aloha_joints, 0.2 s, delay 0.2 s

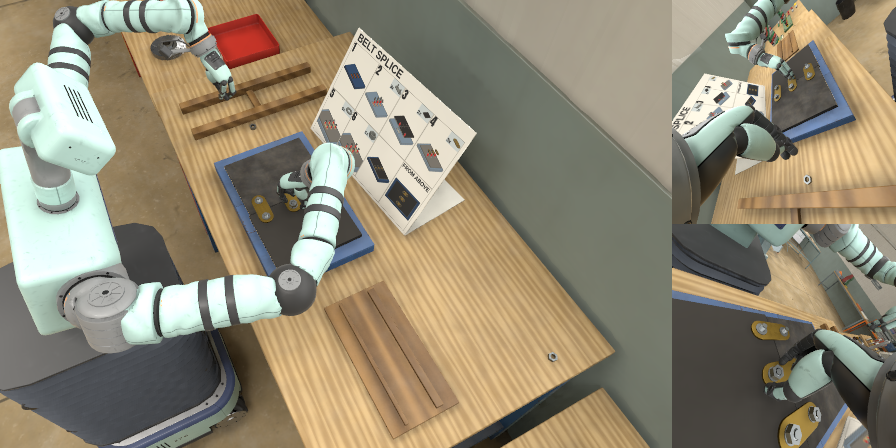R joints 95 42 -67 77 154 -100 -45, 519 -35 910, 0 0 -100, -63 78 0, 19, tips 13 17 105, 13 62 106, 5 37 62. L joints 73 96 -42 112 144 -79 -6, 471 271 1004, -1 1 -100, -42 91 1, 0, tips 11 -49 99, 17 -33 102, 4 -36 102. Torso joints 157. Base. Camera 290 -717 1887, 25 50 -83, 90 -44 0
[1.270, 1.673, -0.726, 1.956, 2.521, -1.375, -0.110, 0.00, 0.011, -0.049, 0.099, 0.017, -0.033, 0.102, 0.004, -0.036, 0.102, 1.660, 0.734, -1.169, 1.343, 2.690, -1.744, -0.777, 0.24, 0.013, 0.017, 0.105, 0.013, 0.062, 0.106, 0.005, 0.037, 0.062, 0.157, 0.000, 0.000, 0.000]

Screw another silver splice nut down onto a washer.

[1.269, 1.673, -0.726, 1.956, 2.522, -1.374, -0.110, 0.00, 0.014, -0.049, 0.098, 0.016, -0.031, 0.101, 0.004, -0.037, 0.102, 1.684, 0.674, -1.180, 1.255, 2.779, -1.895, -0.846, 0.24, 0.013, 0.017, 0.105, 0.013, 0.061, 0.106, 0.005, 0.036, 0.062, 0.157, 0.000, 0.000, 0.000]
